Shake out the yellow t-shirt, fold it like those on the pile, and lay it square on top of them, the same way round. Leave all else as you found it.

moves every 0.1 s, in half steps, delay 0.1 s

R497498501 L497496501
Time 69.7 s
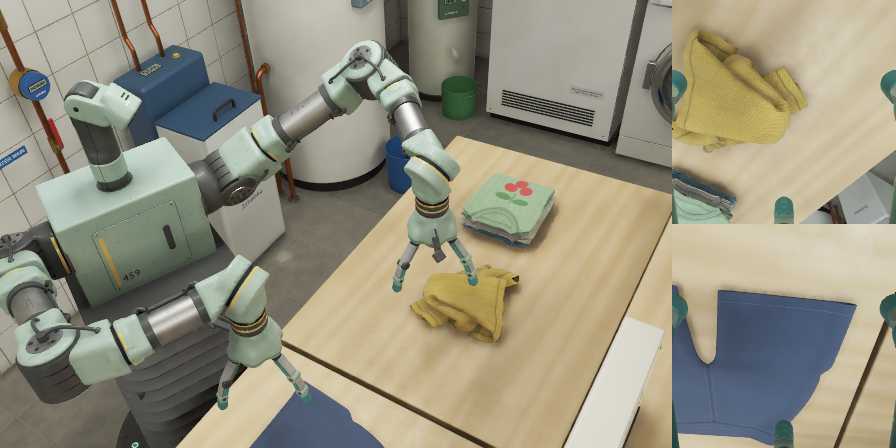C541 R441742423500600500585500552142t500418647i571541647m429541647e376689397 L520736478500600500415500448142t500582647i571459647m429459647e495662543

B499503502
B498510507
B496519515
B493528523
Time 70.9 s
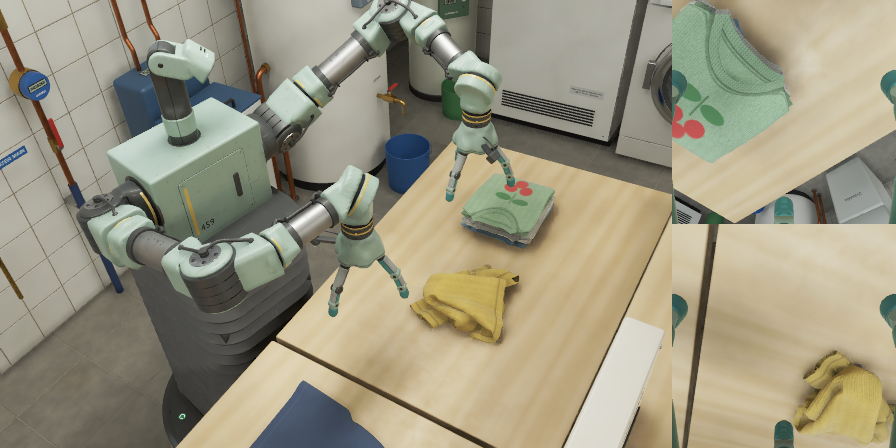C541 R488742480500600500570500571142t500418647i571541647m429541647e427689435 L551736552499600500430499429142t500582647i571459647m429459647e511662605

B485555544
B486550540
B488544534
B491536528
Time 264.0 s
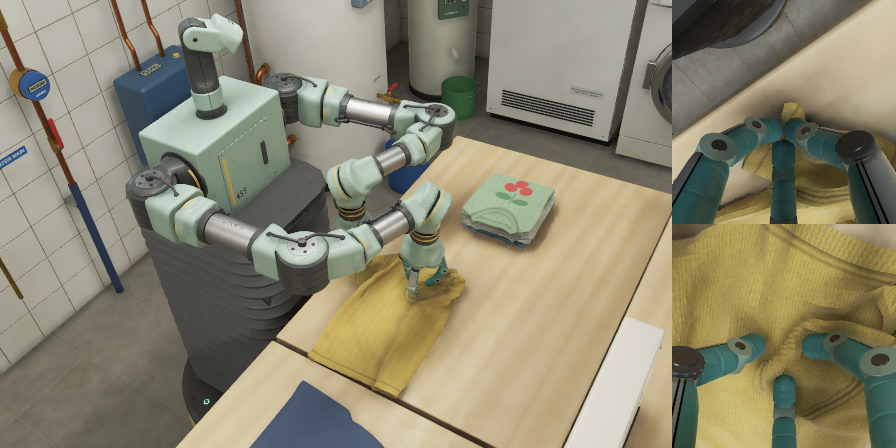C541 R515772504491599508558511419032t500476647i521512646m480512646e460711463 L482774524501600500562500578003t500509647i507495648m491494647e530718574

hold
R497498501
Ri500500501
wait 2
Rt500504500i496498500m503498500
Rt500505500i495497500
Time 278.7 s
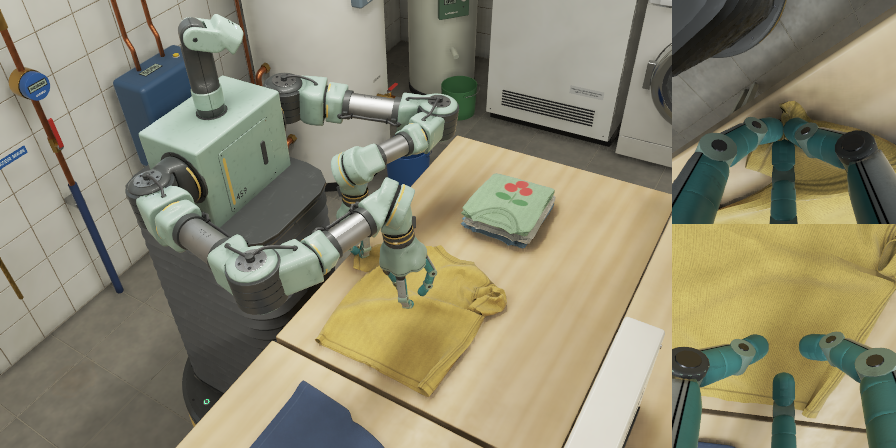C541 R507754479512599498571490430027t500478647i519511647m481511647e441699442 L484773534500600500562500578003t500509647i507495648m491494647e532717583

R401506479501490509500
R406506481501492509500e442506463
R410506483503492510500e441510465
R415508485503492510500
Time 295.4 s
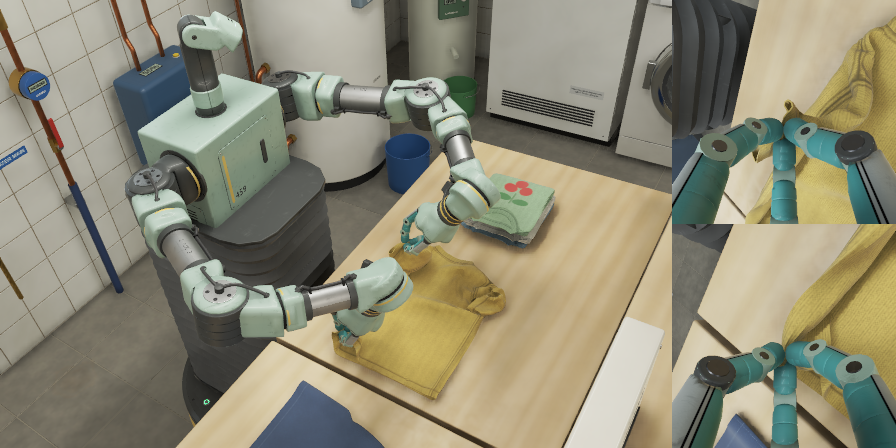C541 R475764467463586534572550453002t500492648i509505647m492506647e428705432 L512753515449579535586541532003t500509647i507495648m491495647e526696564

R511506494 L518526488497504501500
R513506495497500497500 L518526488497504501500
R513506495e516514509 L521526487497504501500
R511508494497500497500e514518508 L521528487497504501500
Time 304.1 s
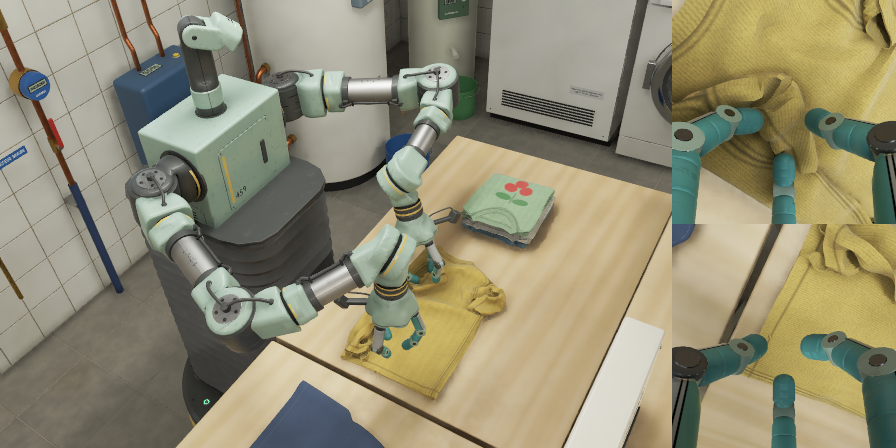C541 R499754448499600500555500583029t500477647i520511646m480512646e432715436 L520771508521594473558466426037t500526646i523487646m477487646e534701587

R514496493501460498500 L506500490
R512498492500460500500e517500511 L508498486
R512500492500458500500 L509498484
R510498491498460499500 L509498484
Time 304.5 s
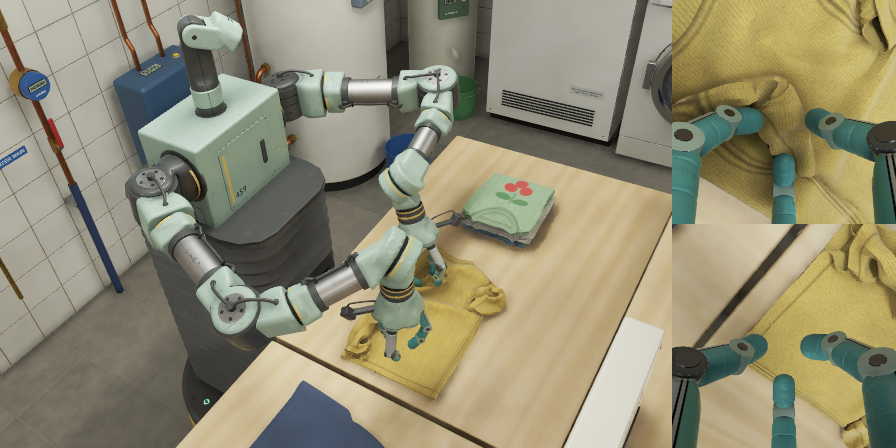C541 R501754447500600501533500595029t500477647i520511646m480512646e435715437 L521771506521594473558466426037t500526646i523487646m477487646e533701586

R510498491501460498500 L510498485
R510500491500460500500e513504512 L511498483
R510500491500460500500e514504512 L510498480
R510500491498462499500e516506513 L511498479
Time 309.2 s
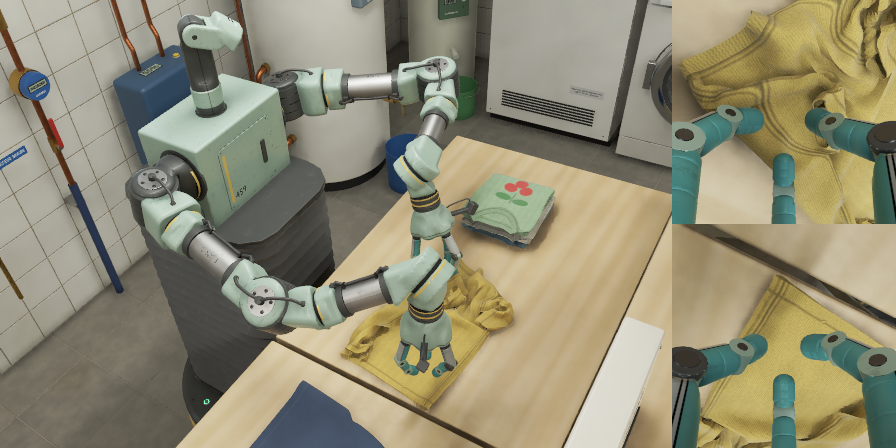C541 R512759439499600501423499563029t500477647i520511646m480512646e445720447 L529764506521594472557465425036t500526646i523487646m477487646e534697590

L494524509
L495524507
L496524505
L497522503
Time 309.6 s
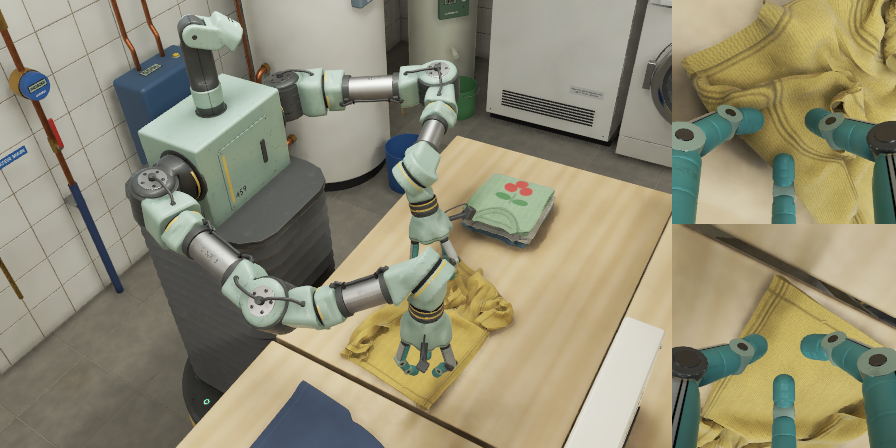C541 R512759439499600501423499563029t500477647i520511646m480512646e445720447 L528769508521594472557466425036t500526646i523487646m477487646e534700591

hold
L497506501
hold
hold
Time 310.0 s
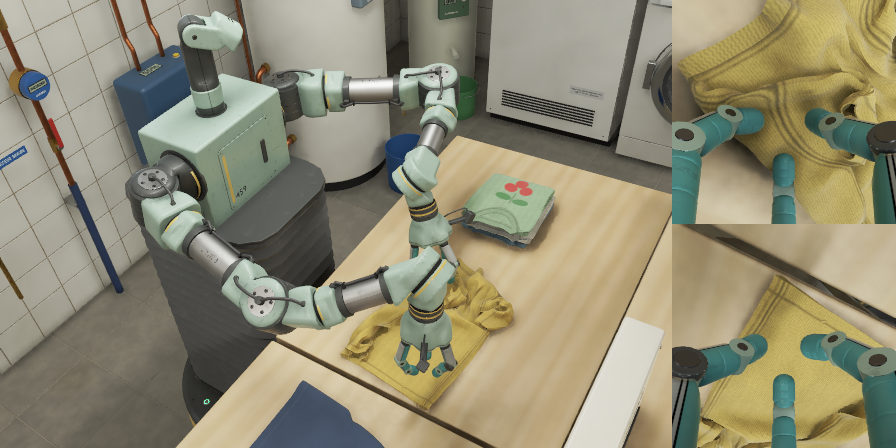C541 R512759439499600501423499563029t500477647i520511646m480512646e445720447 L528772508521594472557465425036t500526646i523488646m477487646e534702591

hold
L497498501
L497500503
L496502505
L495502507
L495498507
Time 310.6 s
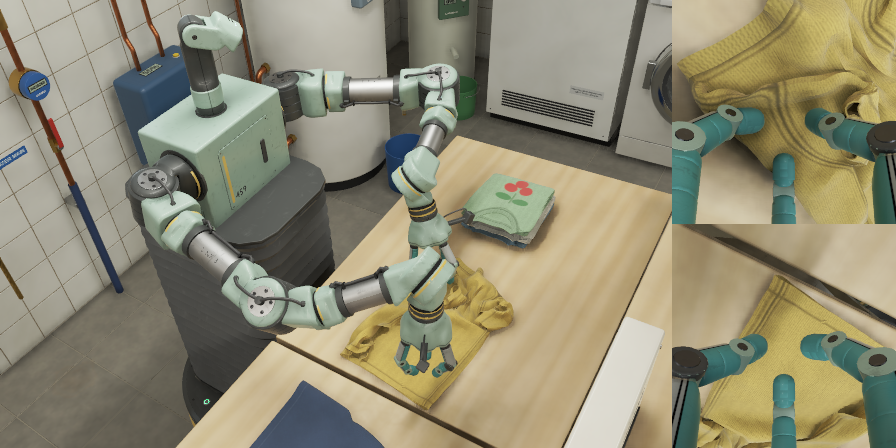C541 R512759439499600501423499563029t500477647i520511646m480512646e445720447 L527772508521594472557465425036t500526646i522488646m477487646e534702591

L495496507i500499501m500500501
L494496509
L492496510i500498501
L491496511
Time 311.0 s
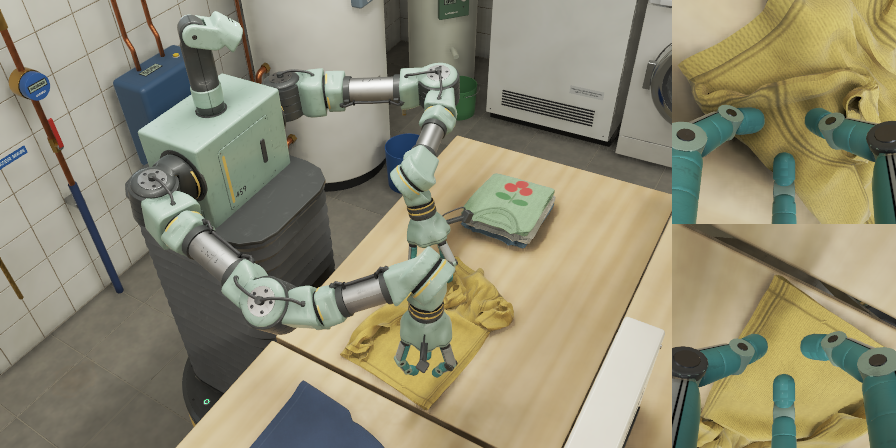C541 R512759439499600501423499563029t500477647i520511646m480512646e445720447 L527772509521594472557465425036t500526646i522488647m477487647e534702591

L492498514
L491498516
L490500520i501499500
L487500521
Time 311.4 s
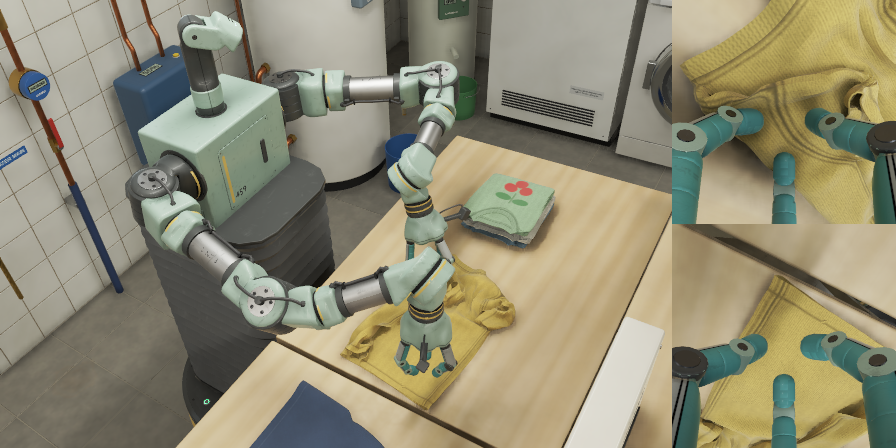C541 R512759439499600501423499563029t500477647i520511646m480512646e445720447 L526772512521594472557465425036t500526646i522487647m477487647e534702593

L485500522
L485498520m500500499
L485498520
L485498520
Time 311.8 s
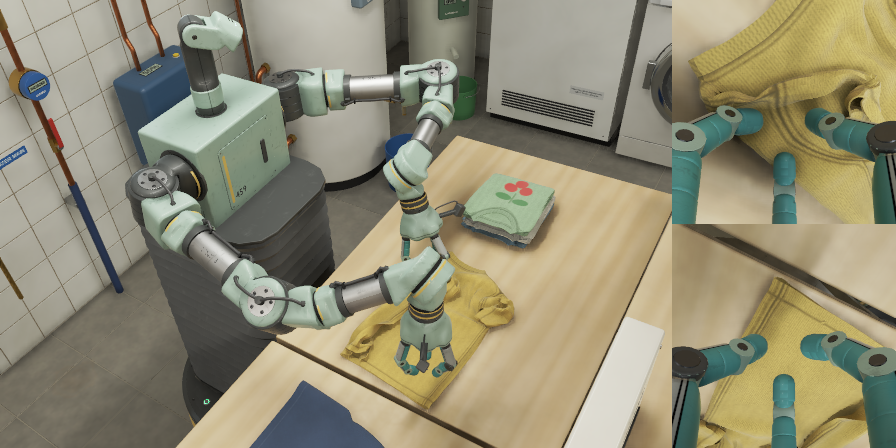C541 R512759439499600501423499563029t500477647i520511646m480512646e445720447 L523772515521594472557465425036t500526646i522487647m478488646e535702596

L485498522i501500500m500499500
L485498522
L485498520
L486498518e500496506
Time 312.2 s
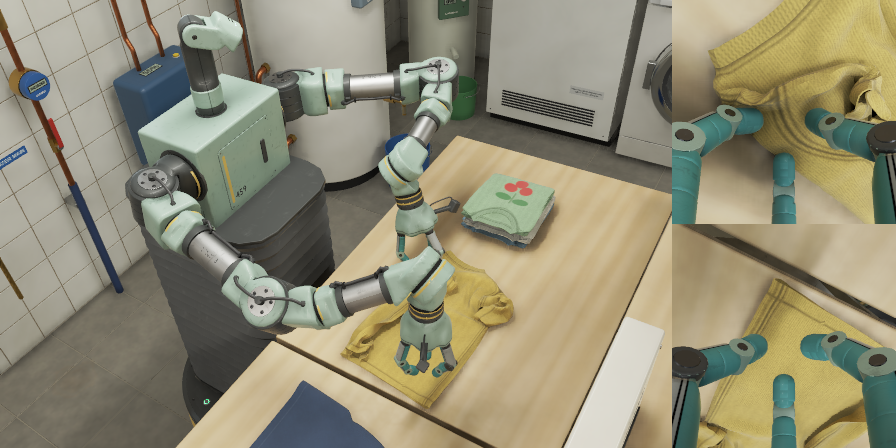C541 R512759439499600501423499563029t500477647i520511646m480512646e446720447 L521772519521594472557465425036t500526646i523487647m478487646e535702599

L486498518
L487496516i499500500
L488496514
hold
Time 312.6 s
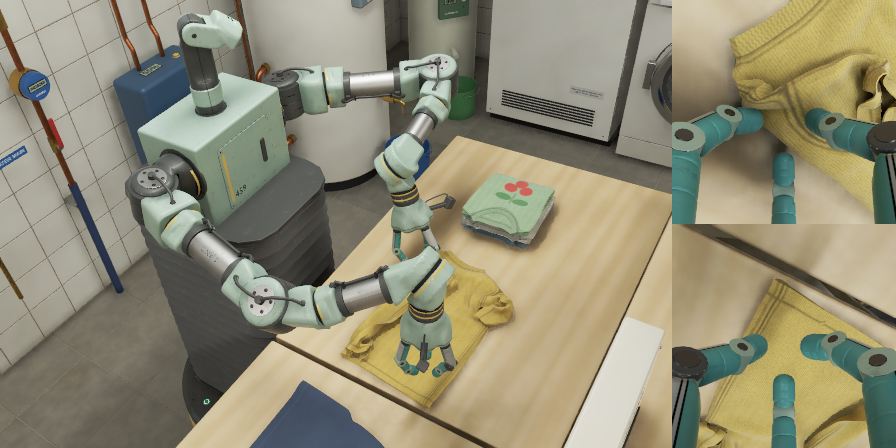C541 R512759439499600501423499563029t500477647i520511646m480512646e445720447 L519772522521594472557465426036t500526646i523487647m478487646e535701601

hold
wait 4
L496498498
hold
hold
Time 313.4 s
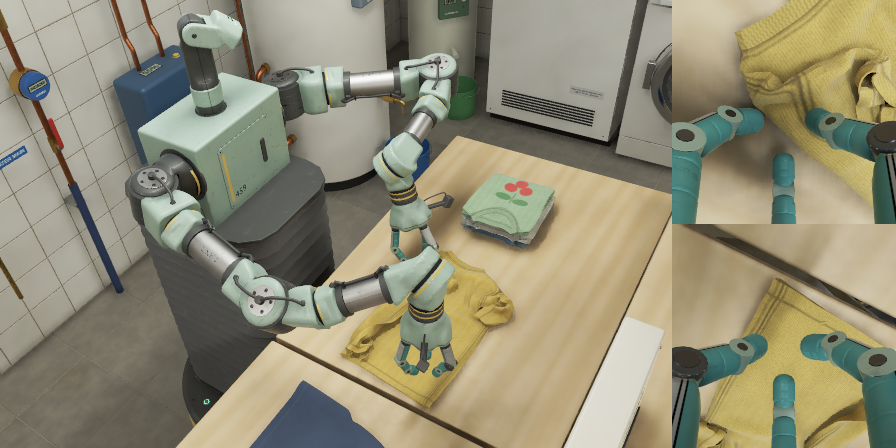C541 R512759439499600501423499563029t500477647i520511646m480512646e445720447 L518772523521594472557465425036t500526646i522487646m478487646e535701601

hold
L497484501m499500500
L497470501t500497499i496503498m503502499
L498456499t500499500i499501500m500501500
L500452500t500498499i497502499m503502499
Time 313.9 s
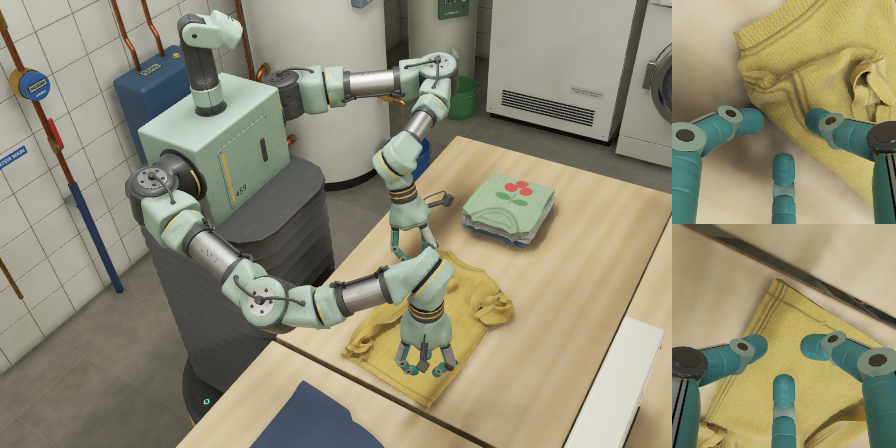C541 R512759439499600501423499563029t500477647i520511646m480512646e445720447 L518770523521594472557465425035t500526646i521487646m478487646e535700601

L502456496502498501500t500495499i493504498m507504498
L506462491502496501500t500500501i501499501m499499501
L513468479504494502500t500502501
L522472468504492502500
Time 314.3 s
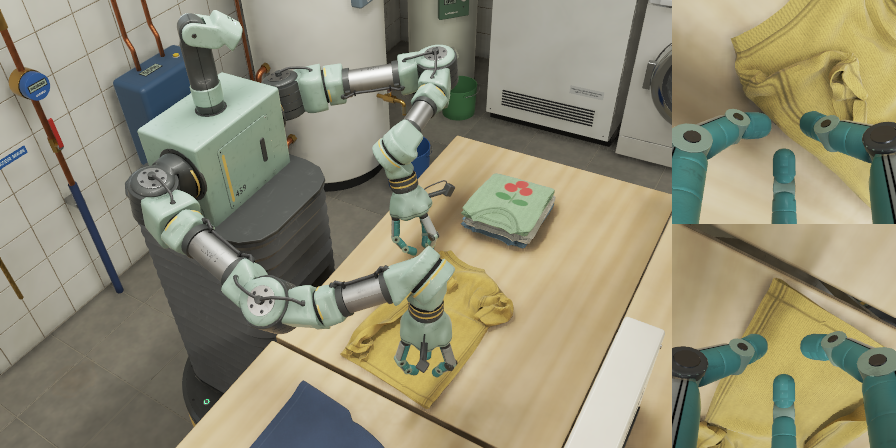C541 R512759439499600501423499563029t500477647i520511646m480512646e445720447 L519763522521594473558466426025t500522646i517490645m482490645e534695601

L531476456503490503500
L540482449503490503500
L547482443504490502500
L551484439506490502500i501500500
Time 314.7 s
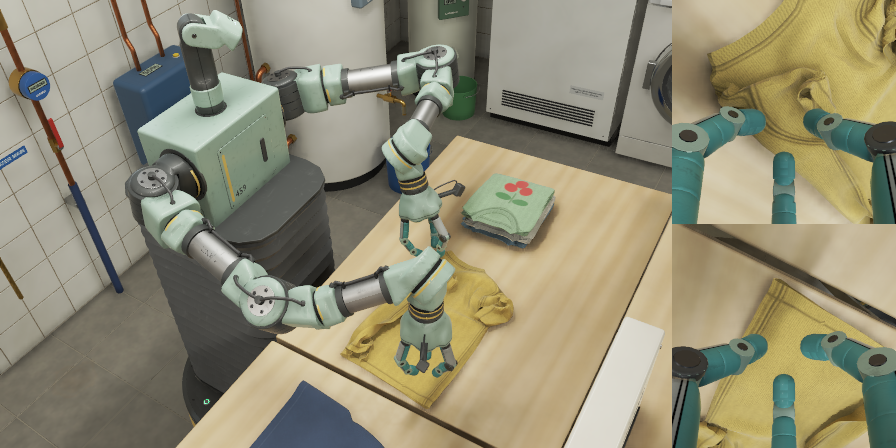C541 R512759439499600501423499563029t500477647i520511646m480512646e445720447 L524759515520595476563469429034t500525646i521488647m478487647e534693595

L551486439506488502500
L548492440503488503500
L545494443504490502500
R497496503 L543498446503492503500
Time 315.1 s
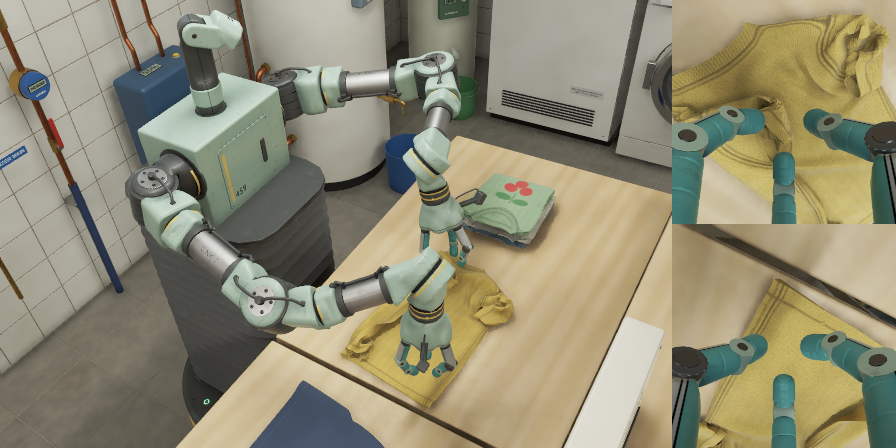C541 R512759439499600501423499563029t500477647i520511646m480512646e445720447 L534757504520596481568473432034t500525646i522488647m478487647e532692584

L541498448504494502500
L539498451503494503500
L538498455504494502500
L536500459502494501500
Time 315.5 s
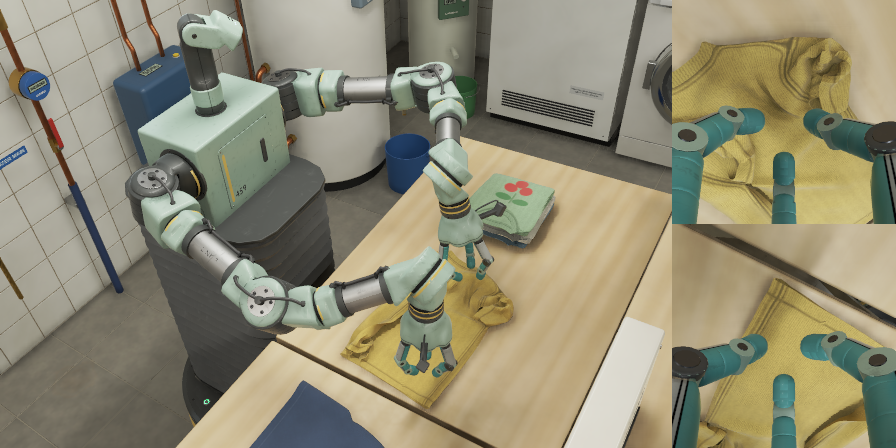C541 R512759439499600501423499563029t500477647i520511646m480512646e445720447 L542757494518597484572476434034t500525646i522488647m478487647e530692574

L533502462502494501500
L531502465502496501500
L527502470502496501500
L521504476502496501500
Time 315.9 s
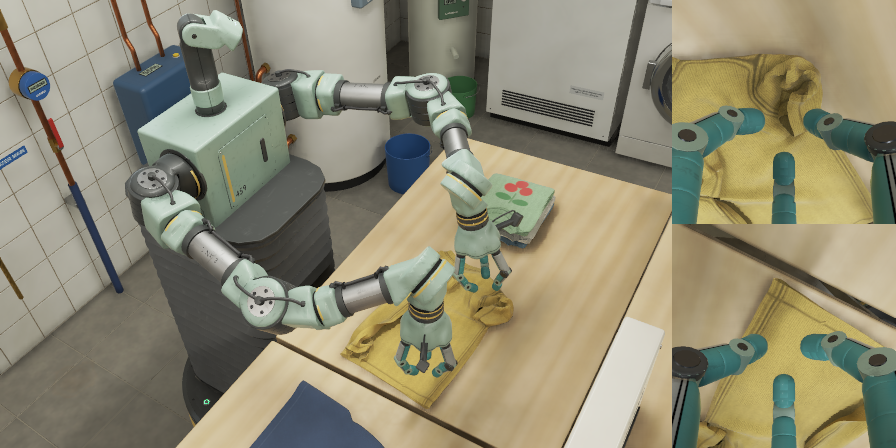C541 R512759439499600501423499563029t500477647i520511646m480512646e445720447 L549758486517598487574479437034t500525646i522488647m478487647e525694562

hold
L504500495
L499498502
hold
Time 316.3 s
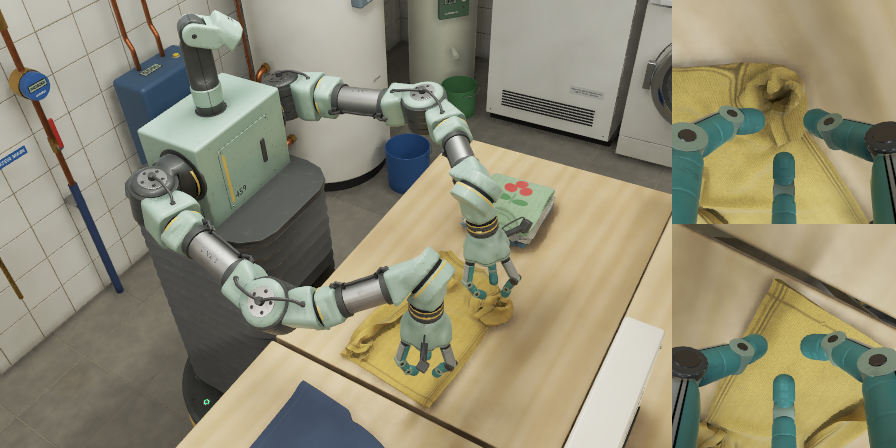C541 R512759439499600501423499563029t500477647i520511646m480512646e445720447 L551758483517598488575480438034t500525646i522488647m478487647e524695559

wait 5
L498496504
hold
hold
L497498503
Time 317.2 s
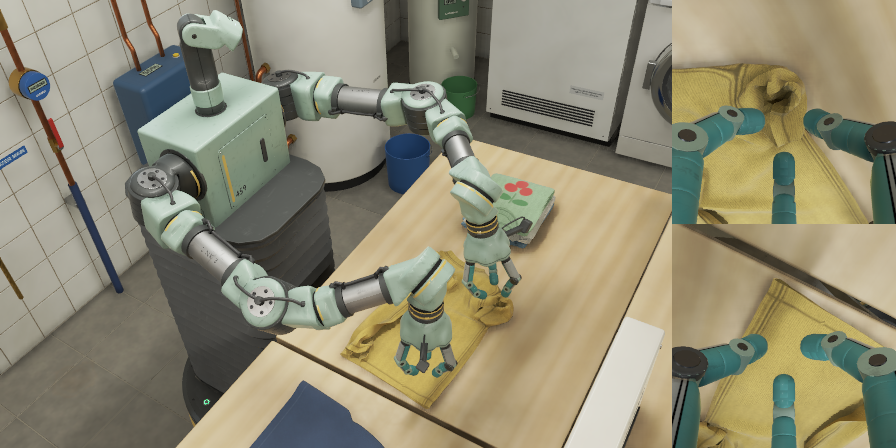C541 R512759439499600501423499563029t500477647i520511646m480512646e445720447 L551758484517598488575479438034t500525646i522488647m478487647e524695559

hold
R498498499t500501500i499500500m501499500 L497500503t500499499i497501499m502501499
R502500496 L496502500501500503500t500495498i493504497m506504497
R503504493499498497500 L492506499502498505500t500499500i498501500m502501500
R504508491 L490508498504498506500t500497499i496503498m504503498
R503512486 L488512497504496506500t500494498i492504497m508504497
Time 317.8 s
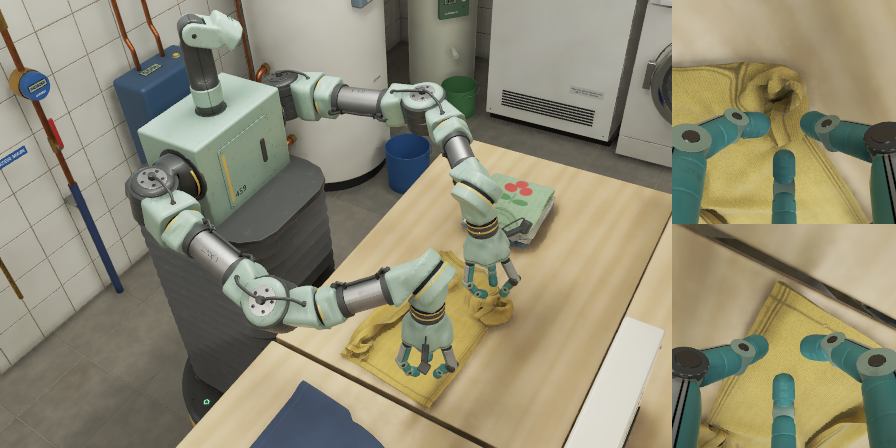C541 R513759438500600501422499563028t500478647i519511646m481511646e446720447 L551759483516598489576481438026t500522645i517490645m482490645e523695558

R505512487500498500500 L488514497504496506500t500501501i500500501m499500501
R507514488498496499500 L488518497503496508500t500499500i498501500m502501500
R506514490 L490520498505496509500t500503502i503498502m497498502
R505516489498496499500 L490520498505496509500i504498502m497498502
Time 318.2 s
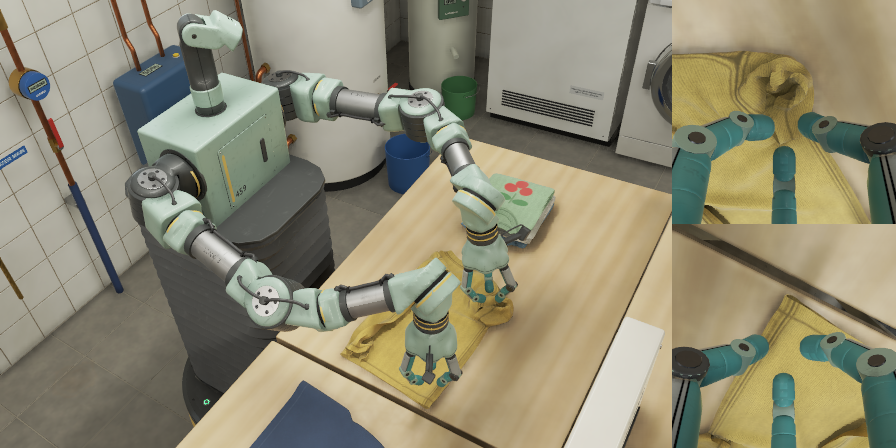C541 R515762435500600500421500562027t500478647i519511646m481511646e448721449 L549762482512599492578485439022t500521645i515491645m484491645e522697555

R503516493 L491520496505496509500
R500518496500496500500 L492520499503498508500
R498518499 L493522501502498505500
R496516500 L494520504
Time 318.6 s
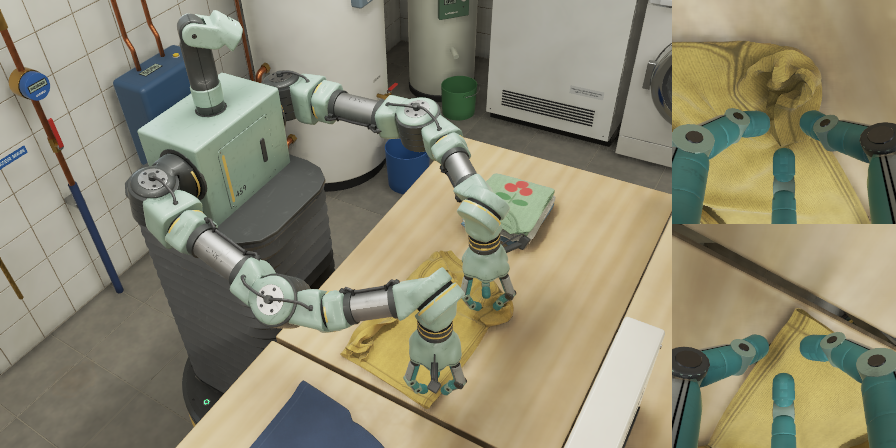C541 R516766433500600500420500560027t500478647i519511646m481511646e449722451 L548766482507600495580492441027t500522646i518490647m482489647e519700551

R497516503499500497500 L497518503
R497516503 L498516504
R499516502 L497514503
R499514502 L497512503
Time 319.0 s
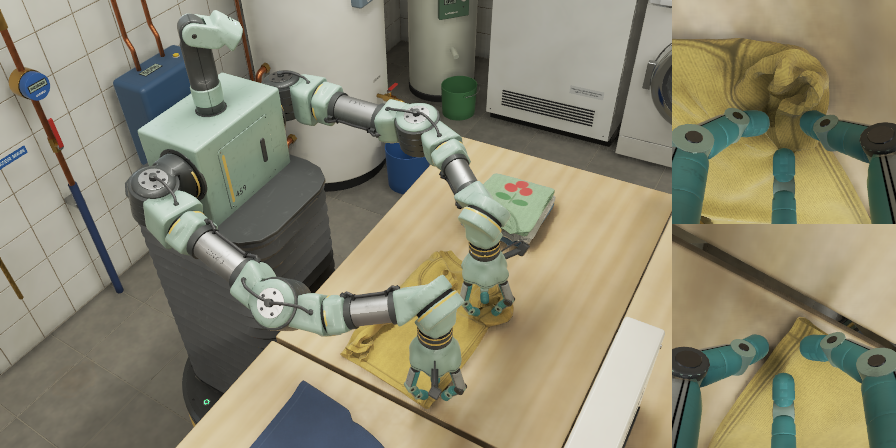C541 R516770432501600500420501559027t500478647i519511646m481511646e448724451 L547770482505600495580493441027t500522646i518489647m481489647e519703550

R497514503 L497510503
R494510504 L497506503
L497502503
hold
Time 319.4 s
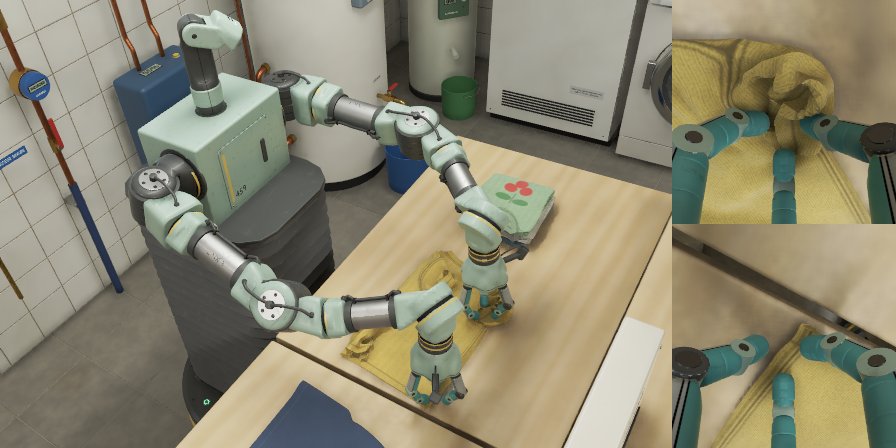C541 R516773432501600500420501559027t500478647i519511646m481511646e448726451 L547773482505600495580493441027t500522646i518489647m481489647e519704550

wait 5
R496496505
hold
hold
hold
Lt500495500i495503500m504503500
hold
Lt500495500i495503500m505503500
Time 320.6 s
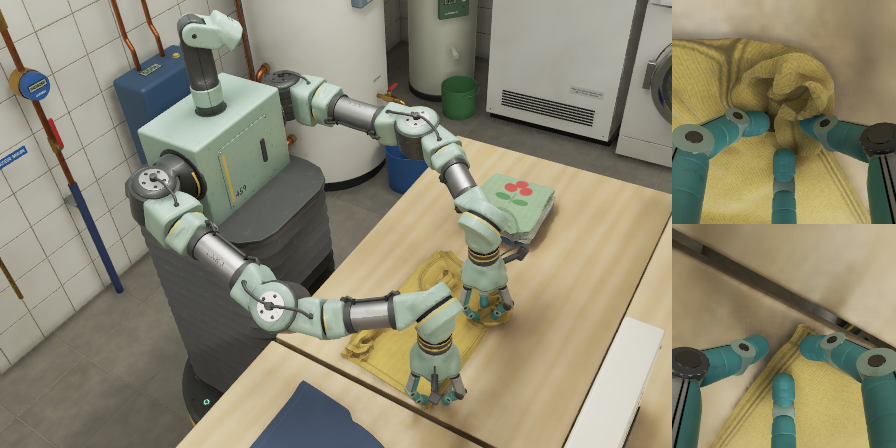C541 R516773432501600500420501559027t500478647i519511646m481511646e448726451 L547773482506600495580493441026t500521647i518490647m482490647e519704550

Lt500495500i495503500m505502500
Lt500495500i495503500m505502500
Lt500495500i494503500m505503500
Lt500495500i494503499m505503499
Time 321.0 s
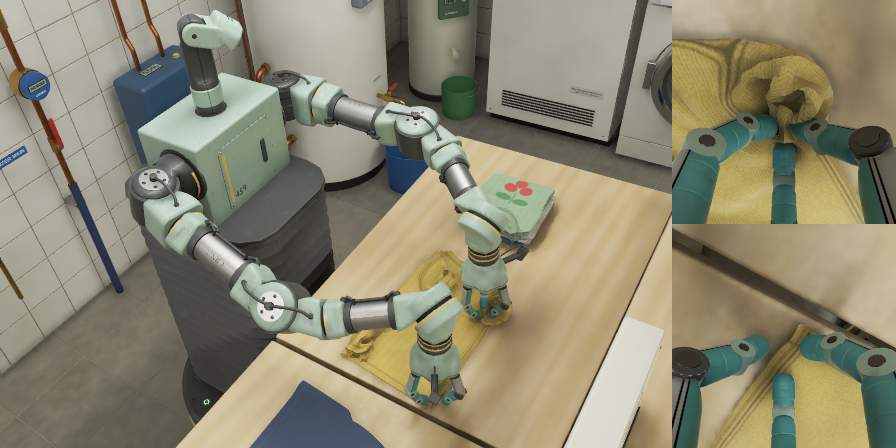C541 R516773432501600500420501559027t500478647i519511646m481511646e448726451 L547773482506600495580493441012t500514647i512493647m488493647e519704550

Lt500495500i494503499m505503499
Lt500495500i494504499m505503500
Lt500494499i494504499m505503500
Li497502498m506503499
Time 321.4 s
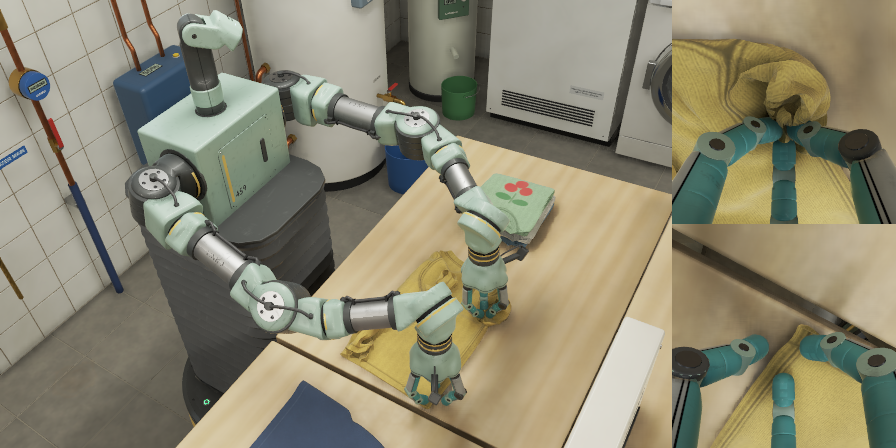C541 R516773432501600500420501559027t500478647i519511646m481511646e448726451 L547773482506600495580493441004t500511648i508495648m491495647e519704550

Lt500497498m507504498
Lt500493497i491505495m507504496
Lt500490495i487508493m510506493
Lt500487494i484510491m513508491
Li484510491
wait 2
R497500503
R497502503
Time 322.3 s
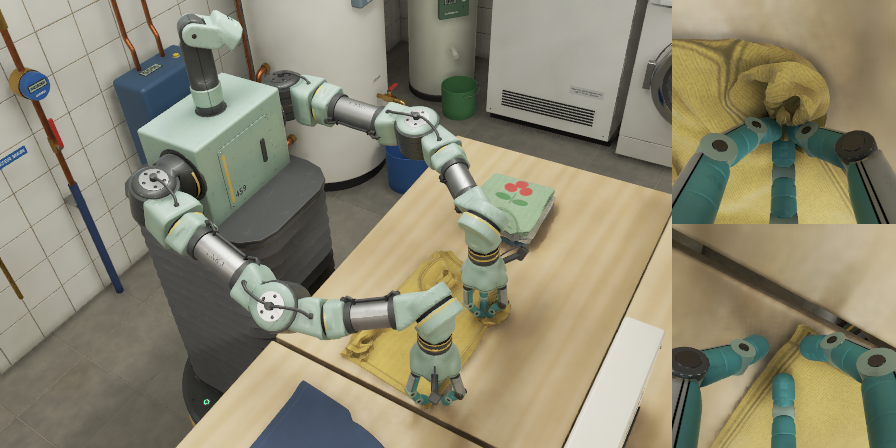C541 R516773432501600500420501559027t500478647i519511646m481511646e448726451 L547773482506600495580493441002t500510648i508495649m493496648e519704550

R497504503
R496502505
R496504505
hold
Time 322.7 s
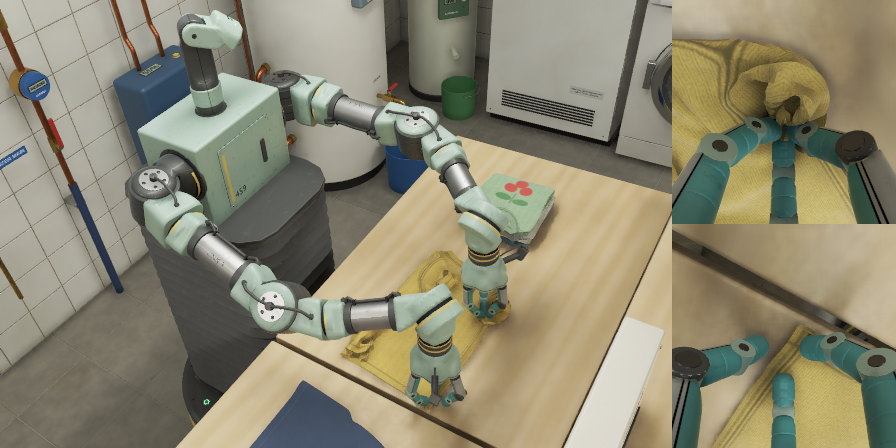C541 R516774432501600500420501559027t500478647i519511646m481511646e448726452 L547773482506600495580493441002t500510648i508495649m493496648e519704550

Ri501500501m500501501
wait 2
Rt500505500i496498500m504498500
hold
Rt500505500i496498500m504498500
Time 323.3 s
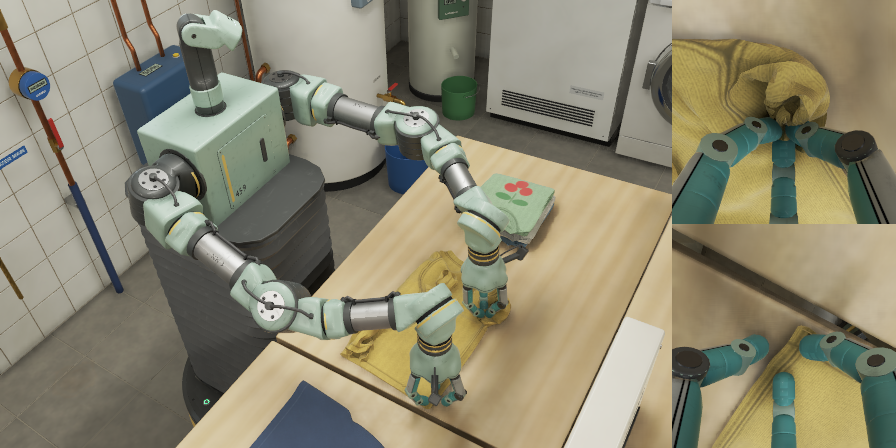C541 R516774433501600500420501559025t500479647i518511646m482510646e448726452 L547773482506600495580493441002t500510648i508495649m493496648e519705550

Rt500505500i497498501m504498501
Rt500505500i497498501
Rt500505500i496498500m504498500
Rt500505500i496497500m505497500
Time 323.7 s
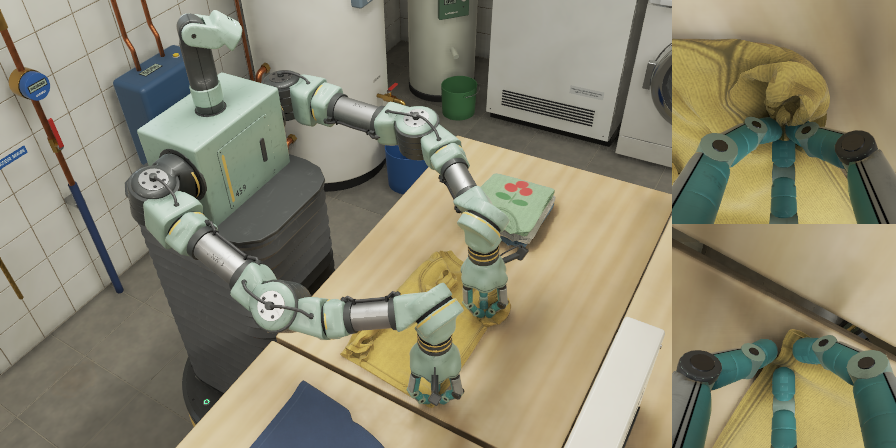C541 R516774433501600500420501559014t500486647i514508647m486508647e448726452 L547773482506600495580493441002t500510648i508495649m493496648e519705550

Rt500505500i496498500m505497500
R496502500t500506500i496498500m505497500
Rt500506500i496498500m505497500
Rt500507499i495497500m501500499
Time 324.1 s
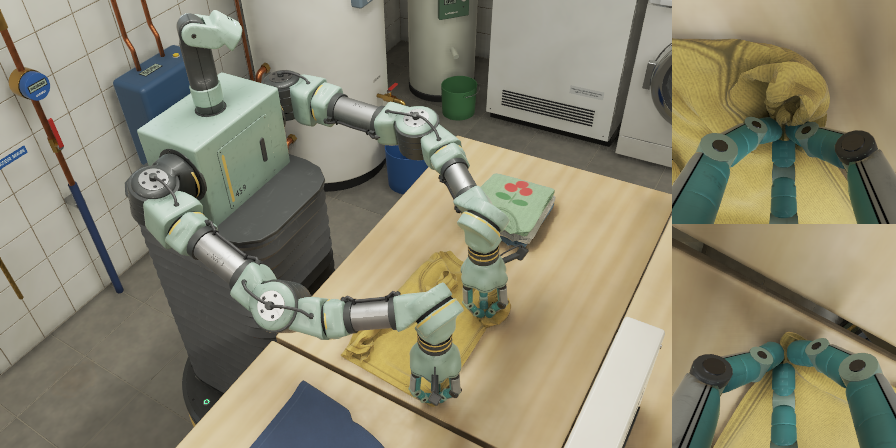C541 R516774433501600500420501559004t500491647i510506647m490505647e448726452 L547773482506600495580493441002t500510648i508495649m493496648e519705550

R495504502t500503498i495496499
Rt500506497i497497498m505497498
R494504504t500509495i493495495m509494496
R495502502t500512494i489493493m513492493
R495502502t500513494i488492493m513492493
hold
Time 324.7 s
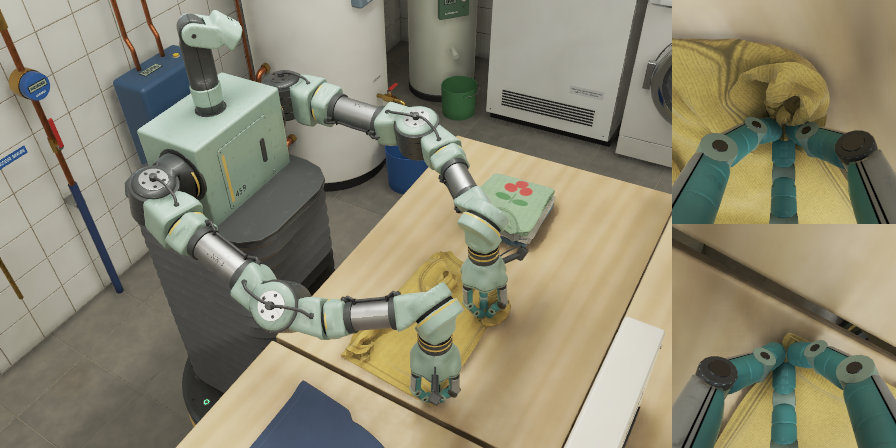C541 R516774433501600500420501559002t500493648i508506647m492505647e448726452 L547773482505600495580493441002t500510648i508495649m493496648e519705550

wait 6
R495496502499500497500t500514492i486490491m515491491 L498490504499500497500t500486493i482511489m515509490
R492488503496500494500 L498482504496500494500m516510490
R490480503493500491500 L496474505495500491500i482511488
R490474504490500487500 L493468506494500489500
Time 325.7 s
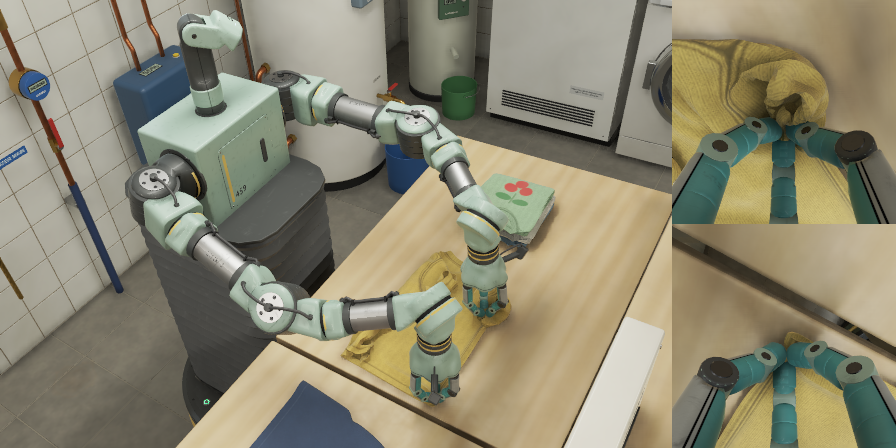C541 R516773433503600499420503559002t500493648i508506647m492505647e447727451 L547772482507600495580491441002t500510648i508495649m493496648e520704551

R489472506488500487500 L491466507492500488500
R491472507489500485500 L491464507491500485500
R490474509489500485500 L491470507491500485500
R490478509490500483500 L489474506491500485500
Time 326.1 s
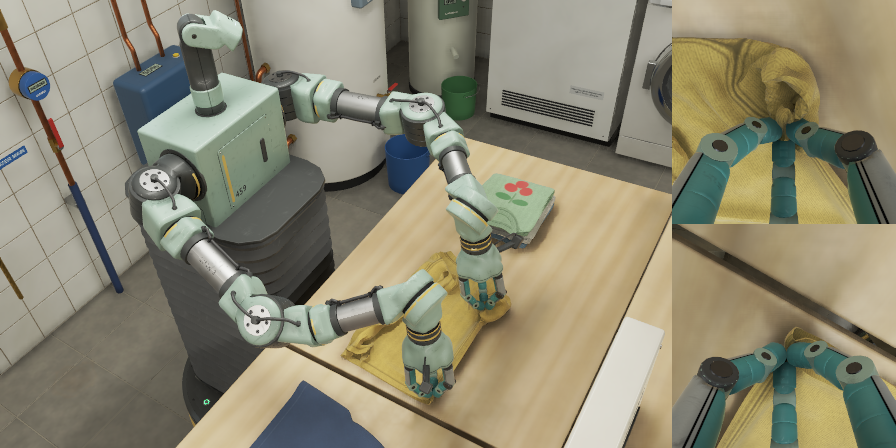C541 R515768433512599491420515559002t500493648i508506647m492505647e440731445 L546766482516598489579481442002t500510648i507495649m493496648e524698558

R487482512489498480500 L490476509491498485500
R485482511489498480500 L487476510489498485500
R482484512489498480500 L487476512490498483500
R485482511489498480500 L484478513490498483500
